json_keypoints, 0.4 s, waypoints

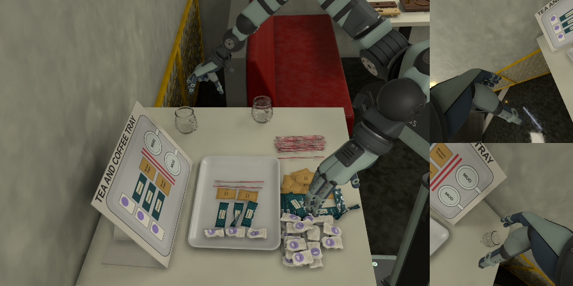R 435 -575 247, 0 0 -100, 82 -58 0, 81, tips 13 -10 103, 20 89 104, 5 87 105, -8 34 55. L 471 116 457, 0 0 -100, -100 0 0, 81, tips 13 10 103, 18 -89 104, 3 -89 105, -11 -90 102. Base. Camera 842 529 1065, -27 -70 -66, -91 42 -7
{"right": {"points": [435.2, -575.2, 367.3, 394.1, -546.3, 247.3, 476.2, -604.5, 247.3], "thumb": [12.7, -10.4, 103.2], "index": [20.3, 89.3, 104.2], "middle": [5.1, 86.6, 105.3], "ring": [-8.3, 33.6, 55.1]}, "left": {"points": [471.2, 115.3, 577.0, 420.7, 115.5, 457.1, 521.3, 115.5, 456.9], "thumb": [12.6, 10.3, 103.3], "index": [17.8, -89.0, 104.3], "middle": [3.4, -89.5, 105.3], "ring": [-10.6, -90.1, 102.1]}, "base": [0.0, 0.0, 0.000]}

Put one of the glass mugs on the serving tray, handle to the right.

{"right": {"points": [435.4, -574.6, 361.3, 394.4, -546.0, 241.2, 476.0, -604.8, 241.4], "thumb": [12.5, -11.1, 103.5], "index": [20.4, 89.4, 104.2], "middle": [5.5, 89.3, 105.4], "ring": [-8.3, 33.9, 54.5]}, "left": {"points": [471.1, 115.5, 571.0, 420.7, 115.5, 451.1, 521.3, 115.5, 451.0]}, "base": [-0.2, 0.0, 0.000]}
